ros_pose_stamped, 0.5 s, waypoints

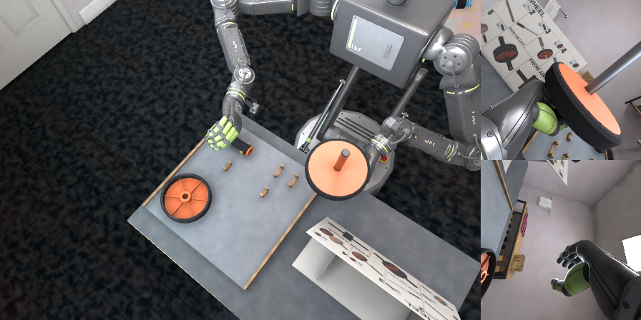R 635 -201 234, 94 -23 -25, 31 88 37, 33, tips 15 23 124, 21 71 125, 3 71 125, -12 72 121, -28 73 109. L 491 130 182, 67 -72 -19, -70 -70 15, 26, tips 14 -26 124, 20 -66 125, 3 -67 125, -13 -66 122, -28 -63 109. Base. Camera 941 250 1156, -30 -34 -89, -62 78 -8
right_pose: {position: {x: 0.6354, y: -0.2010, z: 0.2337}, orientation: {x: 0.245, y: 0.753, z: 0.045, w: 0.610}}
right_gripper: {position: 0.0334}
right_thumb: {thumb_x: 0.0149, thumb_y: 0.0227, thumb_z: 0.1243}
right_index: {index_x: 0.0211, index_y: 0.0712, index_z: 0.1251}
right_middle: {middle_x: 0.0035, middle_y: 0.0711, middle_z: 0.1254}
right_ring: {ring_x: -0.0123, ring_y: 0.0715, ring_z: 0.1214}
right_little: {little_x: -0.0279, little_y: 0.0732, little_z: 0.1095}
left_pose: {position: {x: 0.4914, y: 0.1301, z: 0.1821}, orientation: {x: 0.730, y: -0.254, z: 0.562, w: 0.295}}
left_gripper: {position: 0.0256}
left_thumb: {thumb_x: 0.0136, thumb_y: -0.0259, thumb_z: 0.1240}
left_index: {index_x: 0.0201, index_y: -0.0661, index_z: 0.1251}
left_middle: {middle_x: 0.0031, middle_y: -0.0669, middle_z: 0.1255}
left_ring: {ring_x: -0.0130, ring_y: -0.0664, ring_z: 0.1217}
left_little: {little_x: -0.0278, little_y: -0.0628, little_z: 0.1094}
base: {forward: 0.0000, left: 0.0000, turn_left: 0.000}

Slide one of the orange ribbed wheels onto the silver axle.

right_pose: {position: {x: 0.6692, y: -0.2363, z: 0.1660}, orientation: {x: 0.364, y: 0.855, z: 0.056, w: 0.366}}
right_gripper: {position: 0.0332}
right_thumb: {thumb_x: 0.0150, thumb_y: 0.0230, thumb_z: 0.1243}
right_index: {index_x: 0.0211, index_y: 0.0712, index_z: 0.1250}
right_ring: {ring_x: -0.0121, ring_y: 0.0717, ring_z: 0.1214}
right_little: {little_x: -0.0279, little_y: 0.0733, little_z: 0.1095}
left_pose: {position: {x: 0.4750, y: 0.1480, z: 0.1382}, orientation: {x: 0.709, y: -0.269, z: 0.609, w: 0.232}}
left_gripper: {position: 0.0105}
left_thumb: {thumb_x: 0.0165, thumb_y: -0.0577, thumb_z: 0.1120}
left_index: {index_x: 0.0201, index_y: -0.0465, index_z: 0.1182}
left_middle: {middle_x: 0.0049, middle_y: -0.0565, middle_z: 0.1214}
left_ring: {ring_x: -0.0127, ring_y: -0.0626, ring_z: 0.1201}
left_little: {little_x: -0.0277, little_y: -0.0627, little_z: 0.1094}
base: {forward: 0.0000, left: -0.0002, turn_left: 0.000}
